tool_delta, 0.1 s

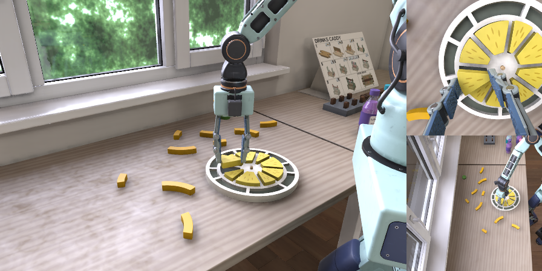R 74 400 745, 0 100 0, 100 0 1, 53. Base. Camera 466, 0 42 91, 100 0 0

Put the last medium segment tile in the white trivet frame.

R500501507500500500494 B500500500
